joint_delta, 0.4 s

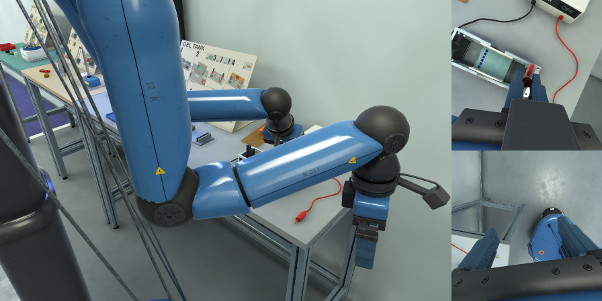R joints 26 -6 115 0 -103 -147, 385 -363 161, 10 -5 -99, -85 -52 -6, 94. L joints -39 13 80 -27 -80 68, 522 -12 115, 45 21 -87, 46 -89 3, 15. Torso joints 830. Base. Camera -57 -587 619, 46 72 -52, 83 -55 -3

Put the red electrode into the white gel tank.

L496496500499502505495 B500500500
